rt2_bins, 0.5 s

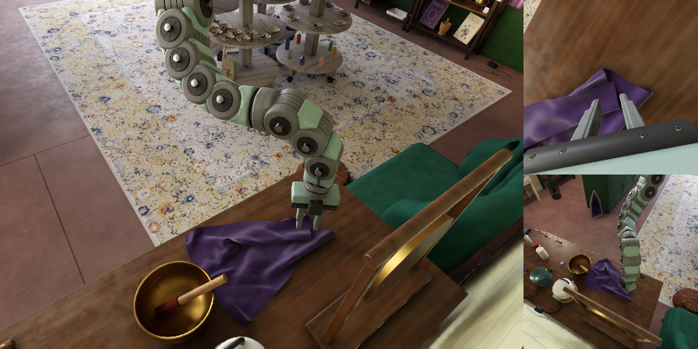R 548 109 43, 1 0 -100, 63 77 1, 34. Base. Camera 854 -315 775, -52 43 -74, 59 80 5

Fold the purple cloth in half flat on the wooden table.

0 128 128 109 127 128 129 175 128 128 128
